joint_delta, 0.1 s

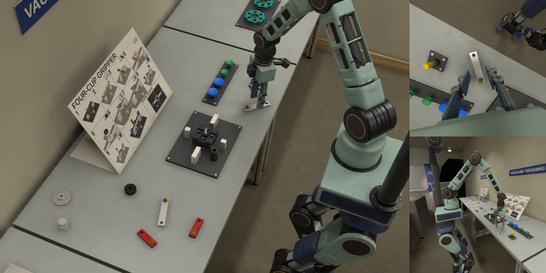R joints 36 39 2 111 -3 30 -74, 409 -254 52, 0 0 -100, -67 74 0, 45. Torso joints 387. Base. Camera 110 1099 1424, 22 -61 -76, -92 -38 4

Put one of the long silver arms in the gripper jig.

R500527499497497476500500 B500500500
